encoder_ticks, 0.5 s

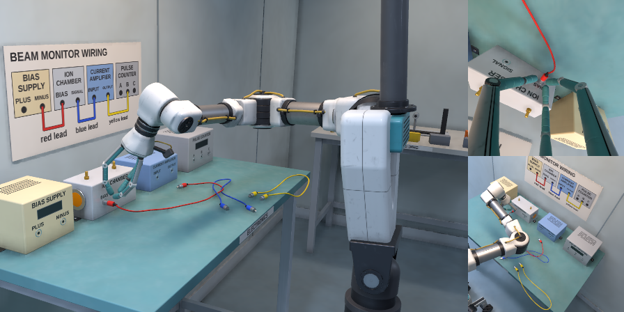R joints 89 24 -85 105 58 -87 -14, 697 13 73, 46 4 -89, -8 100 1, 15, tips 0 -27 197, 6 3 200, -7 3 197. Torso joints 280. Base. Camera -110 1046 525, 39 -88 -26, -91 -42 4
3063,2322,1085,3243,2713,1055,1887,15,0,-27,197,6,3,200,-7,3,197,280,0,0,2048

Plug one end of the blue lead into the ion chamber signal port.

3068,2460,1109,3366,2799,1132,1648,15,0,-30,199,6,3,200,-6,3,199,281,0,0,2048
